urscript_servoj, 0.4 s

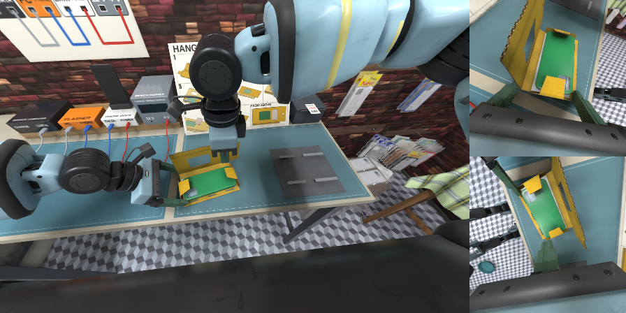R joints 141 14 -104 104 111 -78 -6, 428 -8 132, 0 0 -100, 100 1 0, 0. L joints 128 58 -122 127 91 -27 -16, 425 128 20, 16 -65 -74, -98 -22 -1, 100. Torso joints 398. Base. Head -6 52. Camera 192 -8 435, 61 -7 -79, -11 -99 0
servoj([2.4575, 0.2519, -1.8108, 1.8084, 1.9339, -1.3596, -0.1079]) # right
rq_move(255) # right
servoj([2.2355, 1.0061, -2.1257, 2.2136, 1.5907, -0.4668, -0.2767]) # left
rq_move(23) # left
set_torso([0.398])
set_base([0.000, 0.000, 0.0000])
set_head([-0.1057, 0.9060])

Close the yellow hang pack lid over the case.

servoj([2.4569, 0.2517, -1.8110, 1.8056, 1.9340, -1.3603, -0.1102]) # right
servoj([2.2433, 1.0114, -2.1346, 2.2448, 1.4527, -0.4567, -0.2019]) # left
rq_move(54) # left
set_base([0.000, 0.000, -0.0001])
